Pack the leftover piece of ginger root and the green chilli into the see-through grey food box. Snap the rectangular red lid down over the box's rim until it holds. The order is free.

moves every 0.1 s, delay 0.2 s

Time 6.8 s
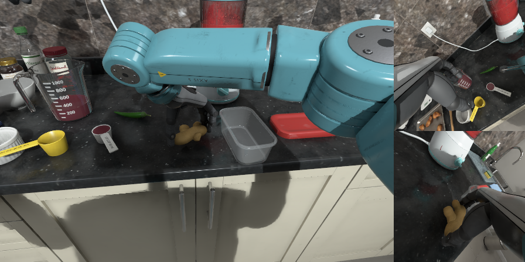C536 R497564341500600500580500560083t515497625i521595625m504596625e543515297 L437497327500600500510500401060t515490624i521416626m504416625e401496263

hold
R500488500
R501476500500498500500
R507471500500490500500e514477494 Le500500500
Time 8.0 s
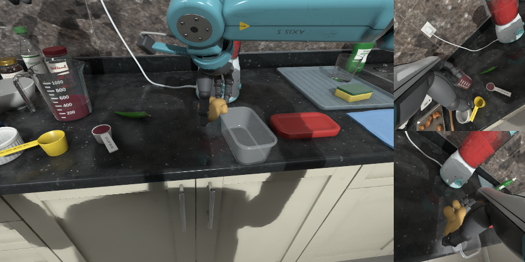C536 R512549342501600501539499592083t515497625i521595625m504596625e571501292 L437497327500600500510500401060t515490624i521416626m504416625e401496263

R530504503500476500500
R526508502500480500500
R520510501500484500500t502516501i499489501
R511508500499491500500
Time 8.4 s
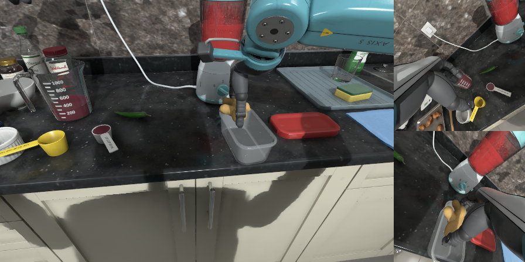C536 R525550342500600500502500600083t515497625i521595625m504596625e592507289 L437497327500600500510500401060t515490624i521416626m504416625e401496263

hold
R500500500
hold
R500501500
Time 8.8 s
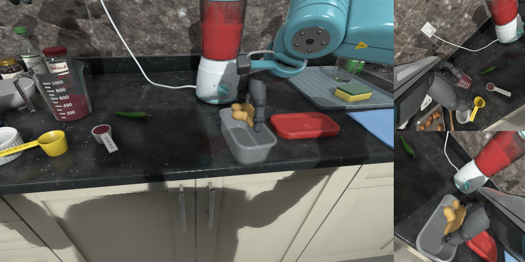C536 R530553343500600500487500599083t516497625i521595625m504596625e600512287 L437497327500600500510500401060t515490624i521416626m504416625e401496263

R500506501
R500513501
R501521500
R500525500
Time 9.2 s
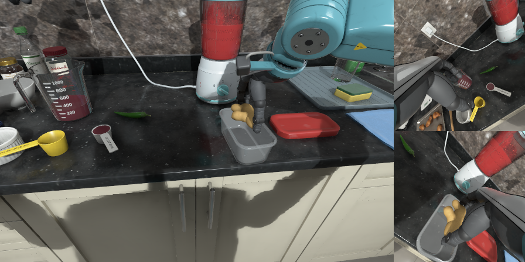C536 R530554343500600500487500599083t516497625i521595625m504596625e600512287 L437497327500600500510500401060t515490624i521416626m504416625e401496263

R500525500500500501500
R500524500t500516501
R500520500
R500514500t499512501i500492501m500496500
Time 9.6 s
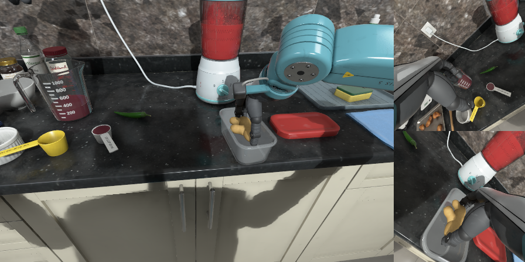C536 R530563343500600500487500599083t516497625i521595625m504596625e601516288 L437497327500600500510500401060t515490624i521416626m504416625e401496263

R500507500t500504500i500497500m500499500
R500502500t500499500i500501500m500501500
Rt501499500i500502500m500502500
Rt501499500i500502500m500502500
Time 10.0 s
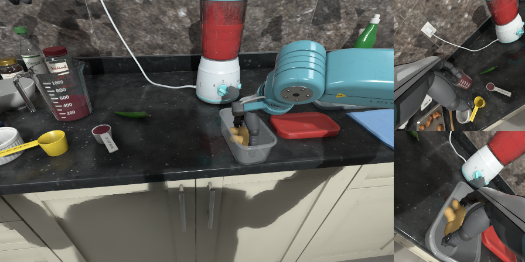C536 R530570343500600500487500599084t515497624i521595625m504596625e601519288 L437497327500600500510500401060t515490624i521416626m504416625e401496263

Rt500498500i500502500m500503500
Rt500495500i500506500m500507500
Rm500508500
Ri500504500m500508500
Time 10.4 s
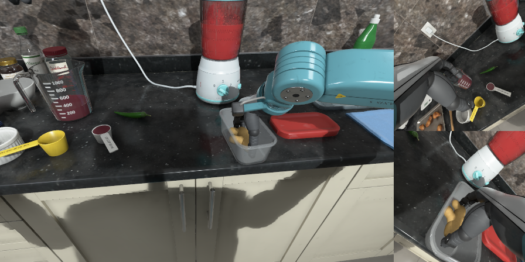C536 R530570343500600500487500599088t516494624i521598625m504598625e601520289 L437497327500600500510500401060t515490624i521416626m504416625e401496263

Rt500499500
hold
hold
R500487500t499500500m500501500 L503510508500501500500t500494500i500505500m500506500
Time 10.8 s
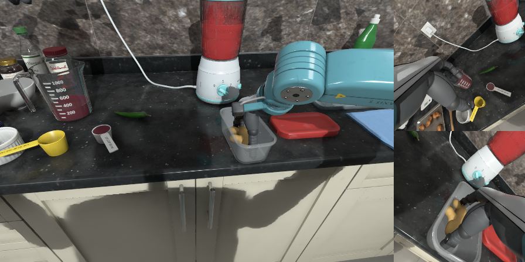C536 R530570343500600500487500599096t516490624i521603625m504607625e601520289 L437497327500600500510500401060t515490624i521416626m504416625e401496263

R500472500m500500499 L506520517500503500500t500488500i500510500m500511500
R500460501m500498500e497481496 L509530526500504500500t500488500i500511500m500512500
R504454501t500497499i500505498m500500499e497477493 L511535531500505500500t500496500i500502500m500501500
R516455506t500494497i500508496m500504498 L512539533500506500500t501486498i500509499m500504499
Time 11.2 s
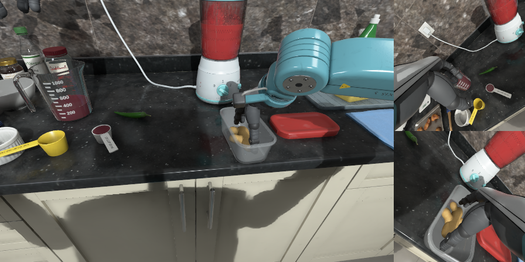C536 R530564343499600500487500599096t515490624i521602625m504607625e601517288 L439501331500600500509500400050t515486624i521420626m504421625e401498265

R529463512t500494497 L511541534500507500500t500499500i500503500m500502500
R541478517t500496498 L512541535500507500500t500494499i500507499m500505499
R548491518500501500500 L513540535501506500500t499504501i500499500m500501500
R552498520t502499500 L513540535501506500500e514517516
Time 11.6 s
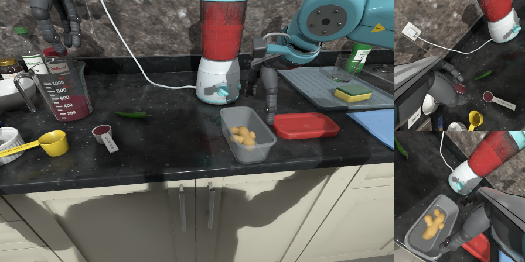C536 R537546346500600500487500599096t515486622i521605624m504609623e603511284 L444518345500600499500499400030t516474624i521429625m504428625e404506272

R551500521500501499500t501500500 L512541535500506500500
R548501519t499500500 L511541534501506499500
R544500517t499500500 L511541532501506500500
R535500514501501500500e507502494 L510541527501506500500
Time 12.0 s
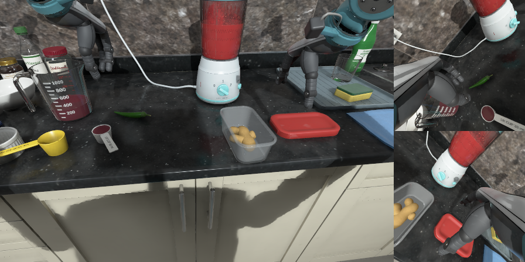C536 R558543354500600500488500599096t516484621i521606624m504610623e611514279 L449535360500600499491499400033t515477624i521429625m504429625e410514279

R525500510 L508541523501505500500
R513500505 L504535516501503500500
L503527509
L502515504
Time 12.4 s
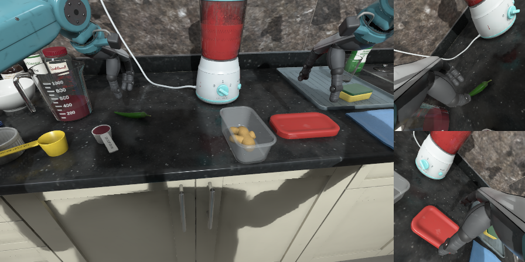C536 R574544360500600500489500599096t515484621i521606624m504610623e614517277 L453553372500600500482500402034t515477624i521429625m504429625e418524285

hold
R500499500
hold
R500500500 L500501500
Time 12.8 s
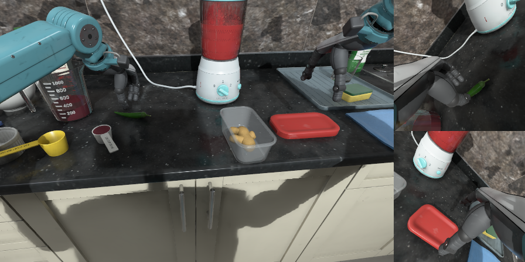C536 R575544361500600500489500599096t515484621i521606624m504610623e614517277 L454561374500600500481500402034t515477624i521429625m504429625e420528286

L501507501500501500500
L501515501
L501520501500501500500
L500521500
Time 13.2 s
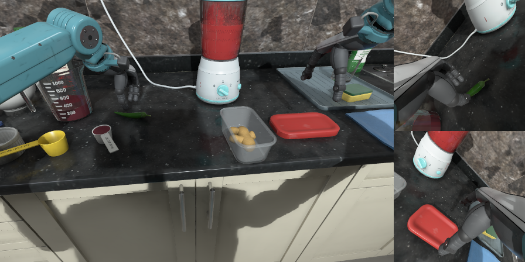C536 R575544361500600500489500599096t515484621i521606624m504610623e614517277 L454562375500600500480500402034t515477624i521429625m504429625e420528286

L500517500
L500513500
L500507500
hold
